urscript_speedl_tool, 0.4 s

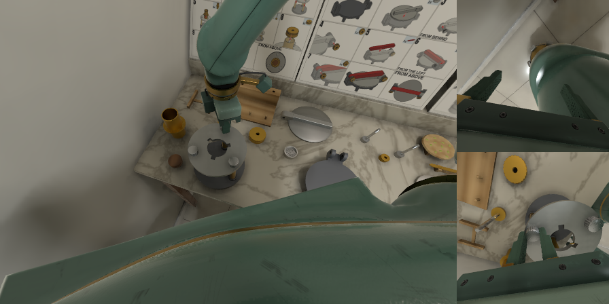R -12 382 270, 0 100 -1, 28 0 -96, 24. L -240 882 -73, 0 100 0, 97 0 26, 110. Base. Head -15 64. Camera 1351, 0 90 44, 100 0 0

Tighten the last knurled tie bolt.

speedl(in_tool([0.000, -0.002, -0.001, 0.00, 0.00, 0.01]), a=5) # right
rq_move(167) # right
speedl(in_tool([0.000, 0.000, 0.000, 0.00, 0.00, 0.00]), a=5) # left
rq_move(0) # left
set_base([0.000, 0.000, 0.000])
set_head([0.00, 0.00])
